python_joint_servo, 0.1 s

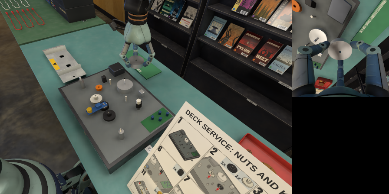R joints -11 15 92 -2 61 16, 476 87 937, 0 0 -100, 100 -8 0, 57, tips 0 -38 146, 32 18 146, -29 17 146. Torso joints 155. Base. Camera 138 -286 1295, 49 45 -75, 72 -69 6
arm.servo_j([-0.185, 0.262, 1.613, -0.042, 1.070, 0.286])
arm.gripper.move(0.057)
arm.move_thumb(0.000, -0.038, 0.146)
arm.move_index(0.032, 0.018, 0.146)
arm.move_middle(-0.029, 0.017, 0.146)
torso.move(0.155)
base.move(0.000, 0.000, 0.000)

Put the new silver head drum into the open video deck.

arm.servo_j([-0.177, 0.191, 1.725, -0.041, 1.035, 0.280])
arm.gripper.move(0.042)
arm.move_thumb(0.000, -0.030, 0.144)
arm.move_index(0.022, 0.011, 0.143)
arm.move_middle(-0.022, 0.012, 0.143)
